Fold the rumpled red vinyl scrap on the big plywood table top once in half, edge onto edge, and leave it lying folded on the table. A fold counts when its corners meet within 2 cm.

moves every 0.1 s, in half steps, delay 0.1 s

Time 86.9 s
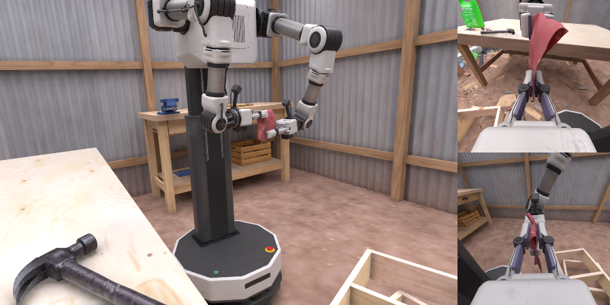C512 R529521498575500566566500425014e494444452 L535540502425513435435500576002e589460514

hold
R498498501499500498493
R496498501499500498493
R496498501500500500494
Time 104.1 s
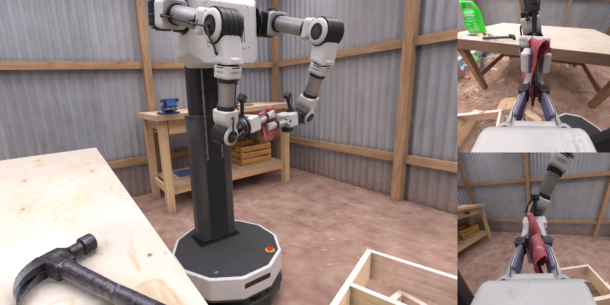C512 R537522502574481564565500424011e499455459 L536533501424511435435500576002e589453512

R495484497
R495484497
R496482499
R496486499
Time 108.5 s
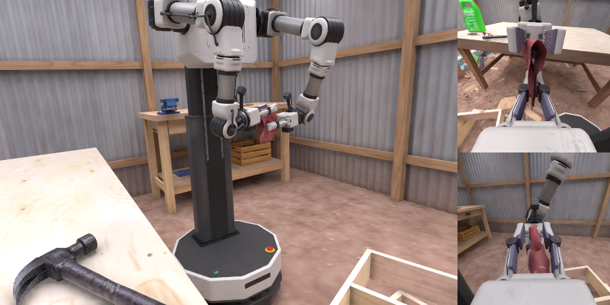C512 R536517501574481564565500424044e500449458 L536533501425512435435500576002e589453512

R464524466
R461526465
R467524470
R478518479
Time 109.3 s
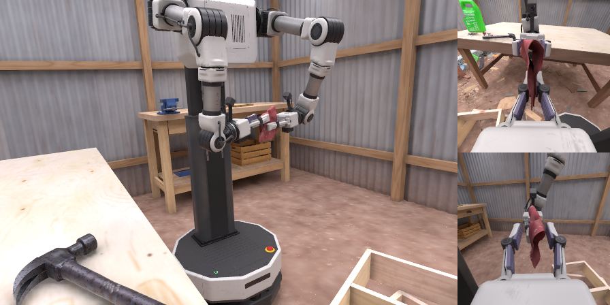C512 R527524491574481564565499424046e488457452 L536533501425512435435500576002e589453512

hold
hold
R497498503500500500466
R495496505501500502500
hold
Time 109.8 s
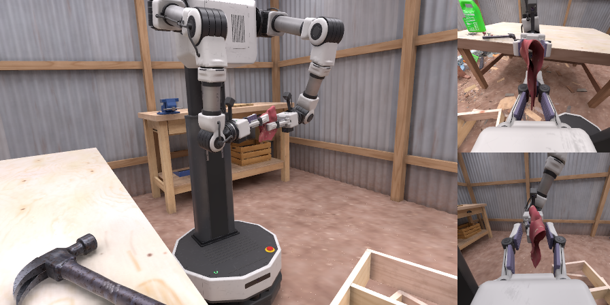C512 R526524492574481564565500424038e488457452 L536533501425512435435500576002e589453512

R495498504
R495496504
R496492501
R496490501
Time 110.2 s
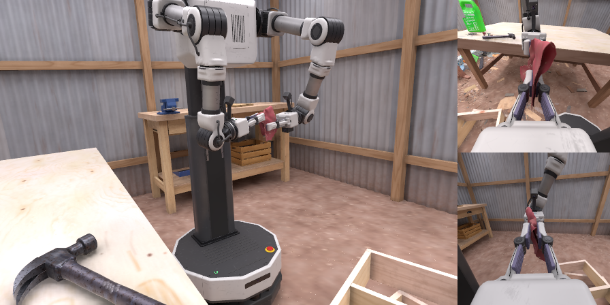C512 R526523492574481564565500424012e488456452 L536533501424512436435500576002e589453512

R496488499
R496488499
R496490499
hold
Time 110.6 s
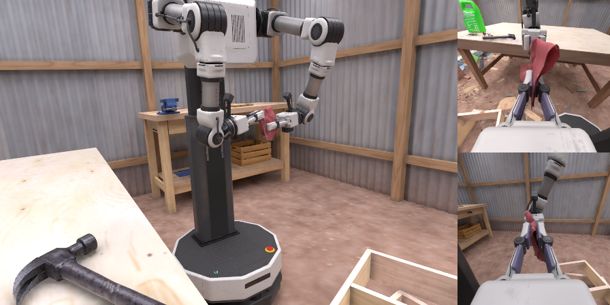C512 R525521492574481564565500424012e488454451 L536533501424511435435500576002e589453512

R498496501
R498498501501500498494
R498498501501500498494
R496500501500500500494
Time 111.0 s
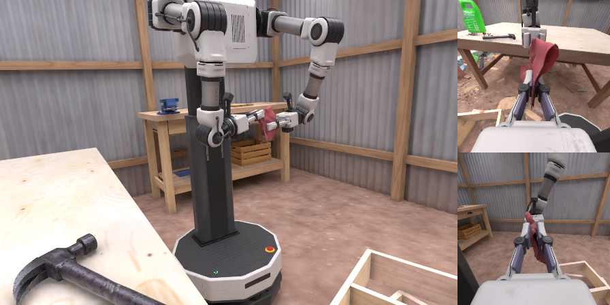C512 R525521492574481564565500424010e488453451 L536533501424511435435500576002e589453512

hold
hold
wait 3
R498500501500500500528
R496502499498500501500
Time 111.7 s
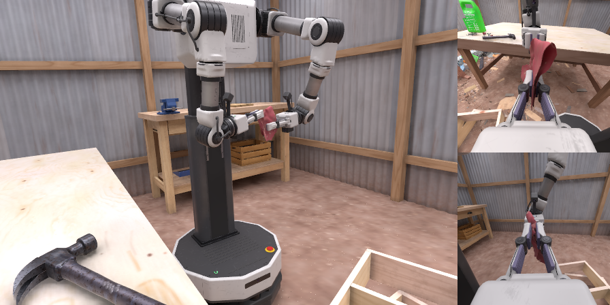C512 R525521492574481564565500424008e488453451 L536533501424512435435500576002e589453512

R484508488494500502500
R470516475489500505500
R463528471484500509500
R465540470482500511500
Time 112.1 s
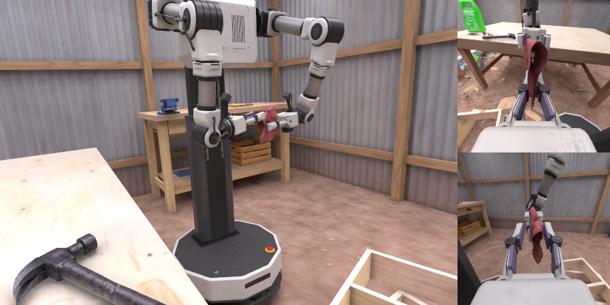C512 R522523489575485565565498424036e484453449 L536533501425512435435500576002e589453512

R475556478482500509500
R487566489483500505500
R498564501488500503500
R505554505
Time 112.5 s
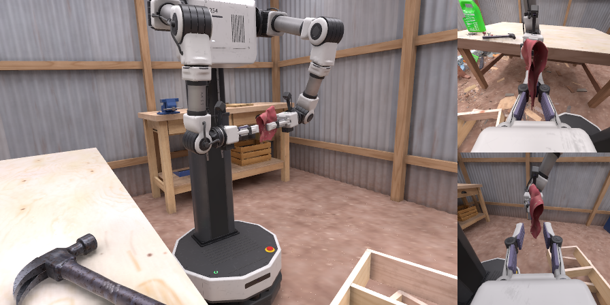C512 R517534484575498566565492425036e479457447 L536533501425512435435500576002e589453512

R504532505
hold
hold
hold
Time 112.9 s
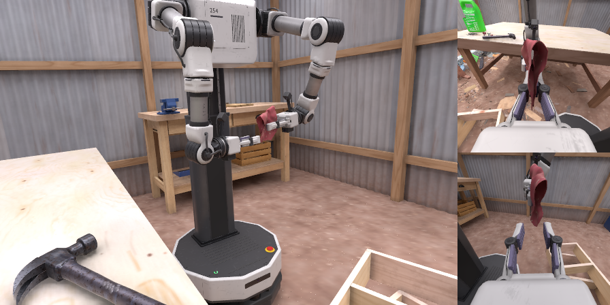C512 R518542485575500566566492425036e479464450 L536533501425512435435500576002e589453512

R523502514499496498500
R543504528499490498500
R539502527
R523500514
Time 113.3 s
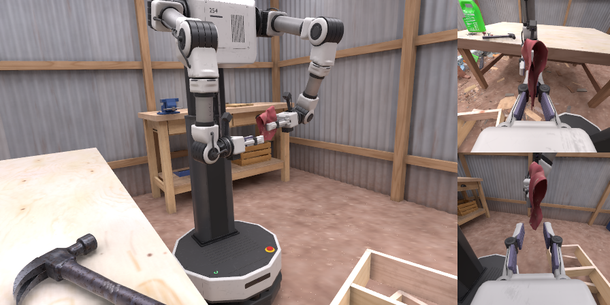C512 R523542488573500568568491427036e483464453 L536533501425512435435500576002e589453512

R508500506
hold
hold
R498500501500500500464
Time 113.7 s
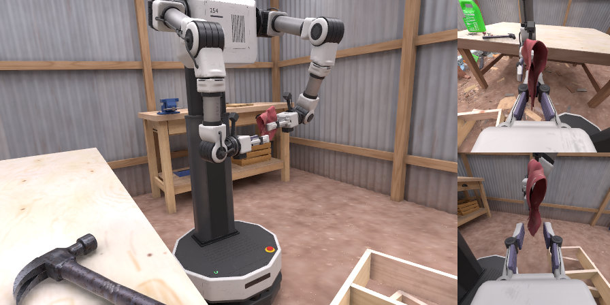C512 R526542490572500569569491428036e486464454 L536533501425512435435500576002e589453512

hold
hold
hold
hold
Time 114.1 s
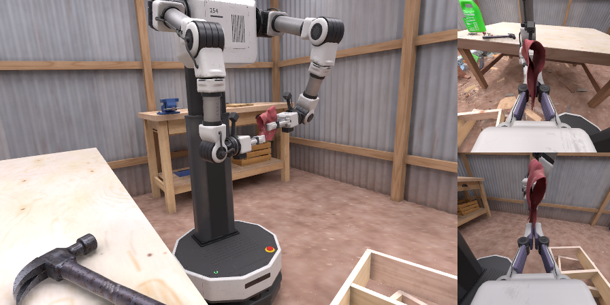C512 R526543490572500569569491428001e486464454 L536533501425512435435500576002e589453512

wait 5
L498500501499500498540
L498500501499500498540
L498498501500500500540
L496498501500500500540
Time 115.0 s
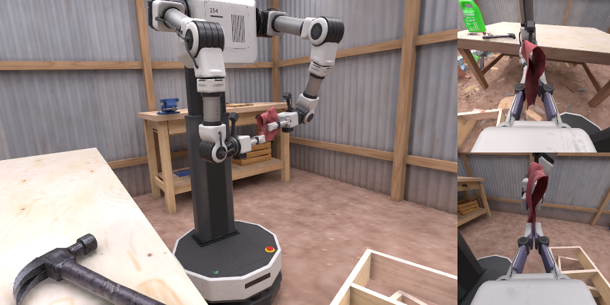C512 R526542490572500569569491428001e486464454 L536533501425512435435500576023e589453512

L496500501500500500520
hold
hold
hold
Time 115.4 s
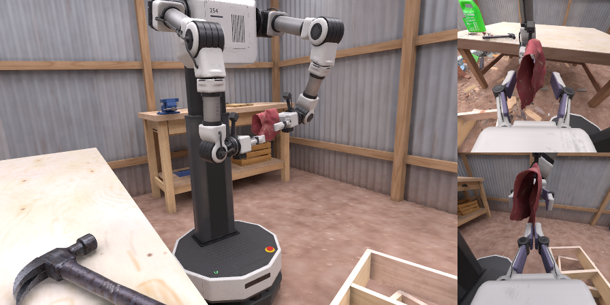C512 R526542490572500569569491428001e486464454 L536533501425512435435500576065e589453512

hold
hold
hold
hold
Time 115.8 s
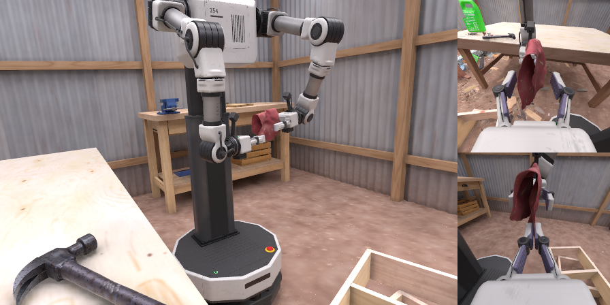C512 R526542490572500569569491428001e486464454 L536533501425512435435500576065e589453512

hold
L498506499493500510500
L495514497483498519500
L495518497479498522500
L497518497479500522460
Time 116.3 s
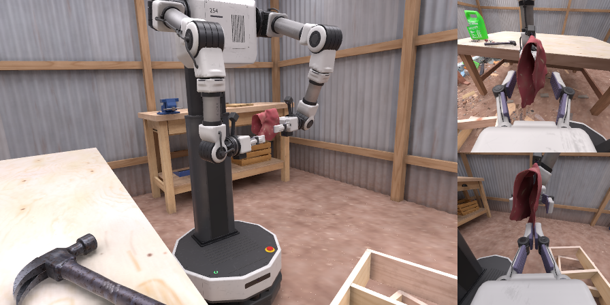C512 R526542490572500569569491428001e486464454 L535535500424500435435500576065e589459514

L499512496487500514460
L499504496495498505460
L499498498500498500460
L498498501502500499480
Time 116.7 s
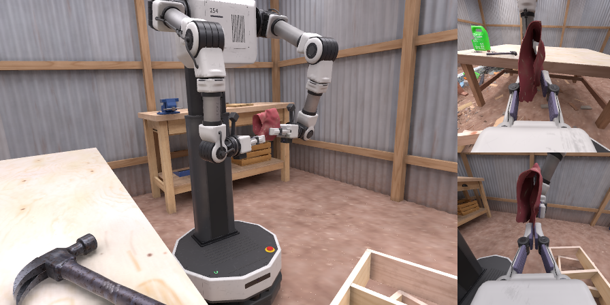C512 R526542490572500569569491428001e486464454 L536537499425488435435500576017e587468517

L498500501
L498500501500500500500
hold
hold
L501498502504500493500
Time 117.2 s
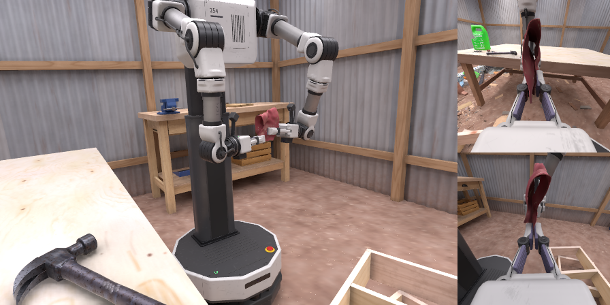C512 R526543490572500569569491428001e486464454 L536537499425488435435500576006e587468517

L504498505511500487500
L507496510516500483500
L510496512517500481500
L511494509517500479500
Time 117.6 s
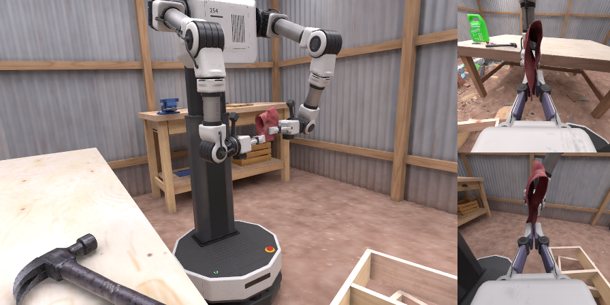C512 R526542490572500569569491428001e486464454 L537537501425501434434500575006e589463515

L509492510517500479500
L509492510517502479500
L509492510519502478500
L507492509517500481500
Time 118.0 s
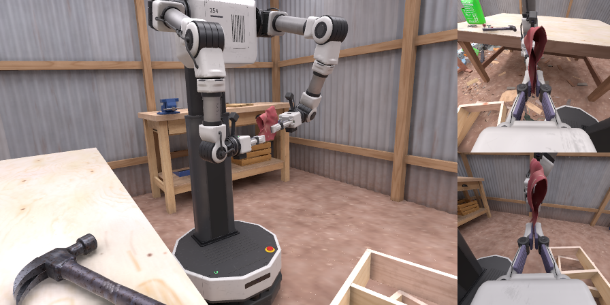C512 R526542490572500569569491428001e486465454 L540535503426521436434500576006e593452513

L506492507514500484500
L501494504509502489500
L499498502
hold
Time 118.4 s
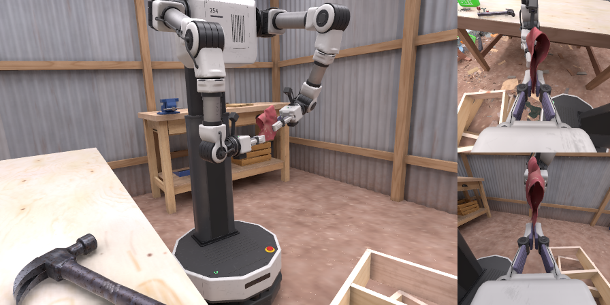C512 R526542490572500569569491428001e486465454 L541534504429535439435500576006e594443511

hold
L498500501500500500497
hold
hold
hold
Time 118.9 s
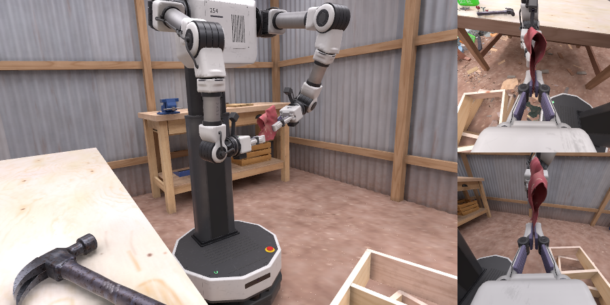C512 R526542490572500569569491428001e486464454 L541534504429535439435500576002e594443511

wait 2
L498498501500500500510
hold
L498500501500500500497
L496500501500500500494
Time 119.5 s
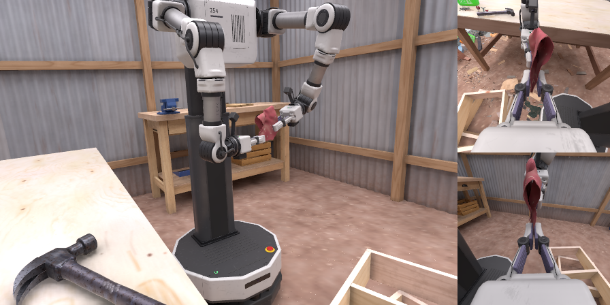C512 R526542490572500569569491428001e486464454 L541534504429535439435500576012e594443511

hold
L501498502499500498497
L504498505
L504498507
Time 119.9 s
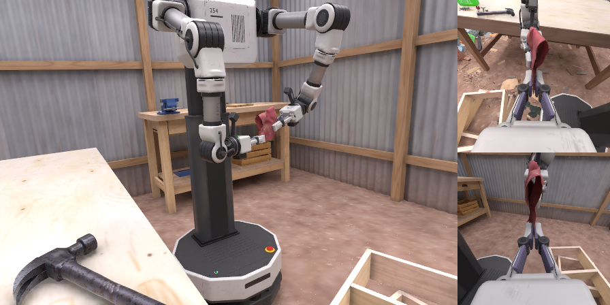C512 R526542490572500569569491428001e486464454 L541534504429535439435500576003e594443511

L504498507500500500510
L507498509
L507498509500500500497
L501500504500500500494
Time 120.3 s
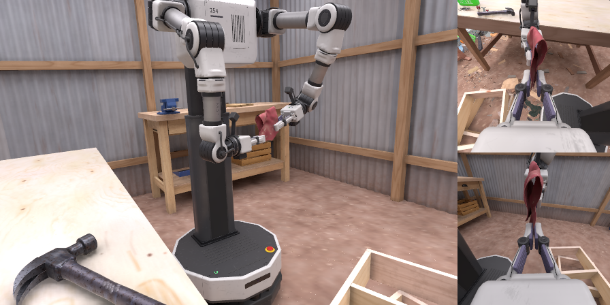C512 R526542490572500569569491428001e486464454 L543534506429535439435500576012e596443513

L498500501
L498498501500500500497
hold
L496500501500500500505
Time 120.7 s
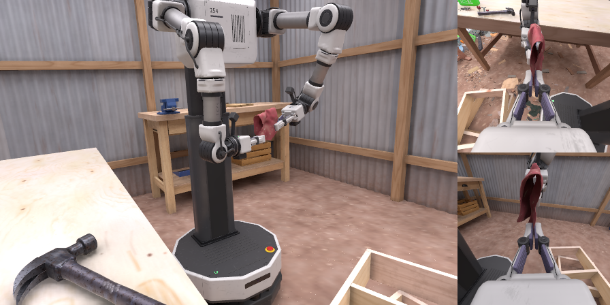C512 R526542490572500569569491428001e485464454 L544534506429535439435500576002e597443513

hold
L498500501500500500497
hold
hold
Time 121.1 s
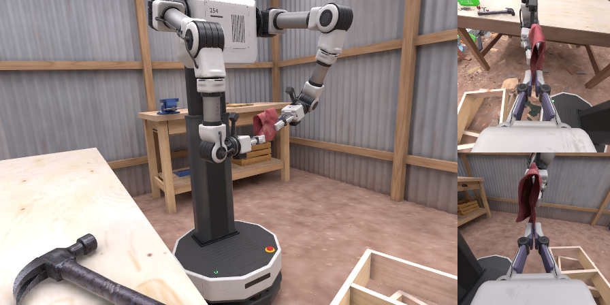C512 R526542490572500569569491428001e486464454 L543534506429535439435500576005e597443513

L496500501500500500505
hold
L498498501500500500497
L496500501
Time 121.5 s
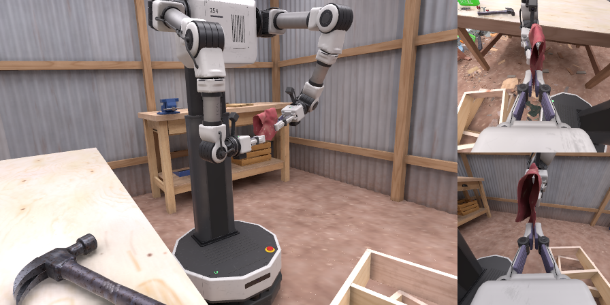C512 R526542490572500569569491428001e486464454 L543534506429535439435500576004e597443513

L496500501
L496500501500500500505
hold
L498500501500500500497
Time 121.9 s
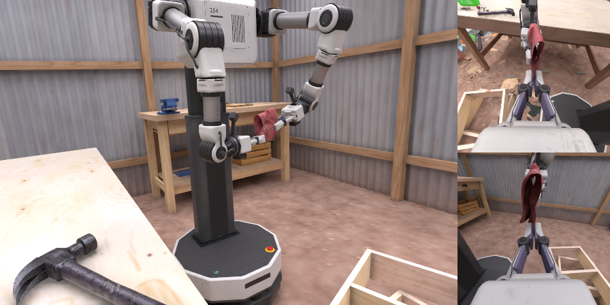C512 R526542490572500569569491428001e486464454 L543534506429534439435500576004e597443513

hold
hold
L496498501499500498505
hold
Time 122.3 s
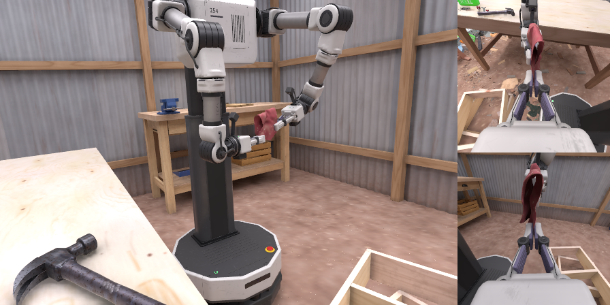C512 R526542490572500569569491428001e486464454 L543534506429534439435500576002e597443513

L498500499500500500497
L498500501499500502526
L504500507495498505500
L512500513492498508500
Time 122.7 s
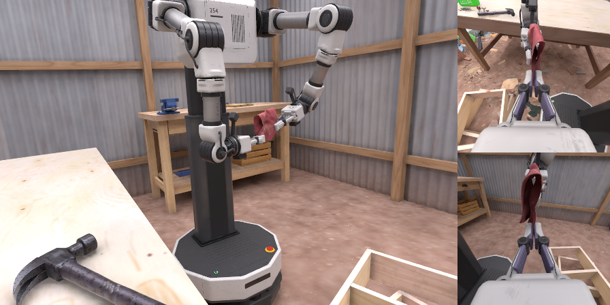C512 R526542490572500569569491428001e486464454 L543534506429534439435500576002e597443513

L518502520487500514500
L519506524483500519500
L511512524479500522500
L500514521480500524500
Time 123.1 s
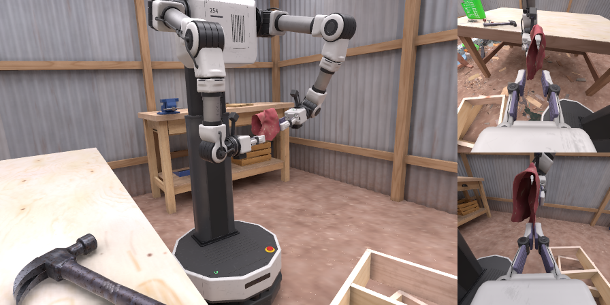C512 R526542490572500569569491428001e486464454 L547535510426521436434500575030e604451520

L490514517481500522500
L486510510483500519500
L489504505489500513500
hold
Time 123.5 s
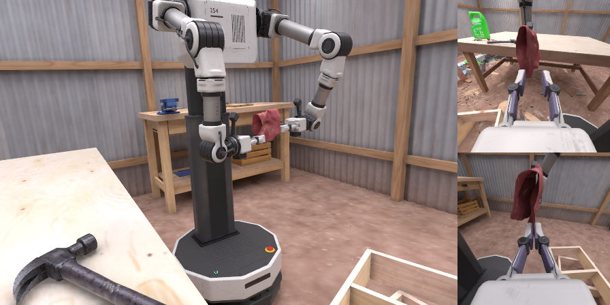C512 R526542490572500569569491428001e485464454 L547537514424499435435500576030e602465525

hold
hold
L498500501
L500500500
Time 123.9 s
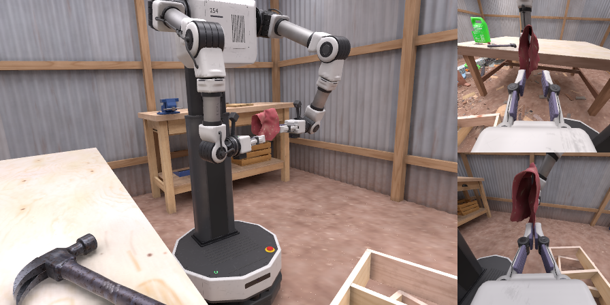C512 R526542490572500569569491428001e485464454 L546537514424496435435499576030e601467525

L499500498
L499500498
hold
hold
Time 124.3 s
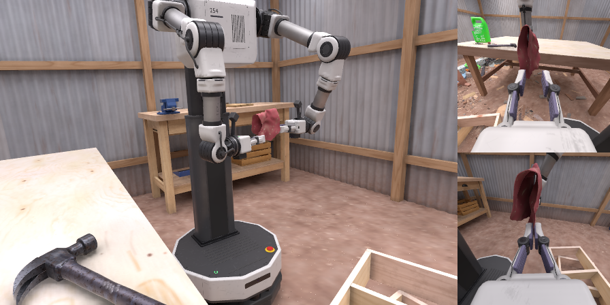C512 R526542490572500569569491428001e485464454 L547538513424496435435499576030e601467525

L482500495498498501500
L470498488496500501500
L474498482496506501500
L488500480499512502500
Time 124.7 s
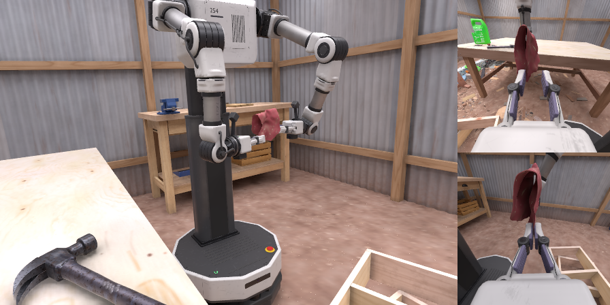C512 R526542490572500569569491428001e485464454 L543538512424494435435500576030e598467523

L486500481497516503500
L478500481497518503500
L469500484499520502500
L465500485500520500470
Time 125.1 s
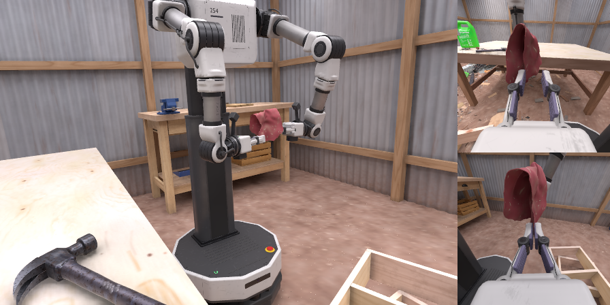C512 R527543490572500569569491428001e486464454 L540538507417491445445500584030e595467520

L478498487
L495498489
L502500493500500500500
hold
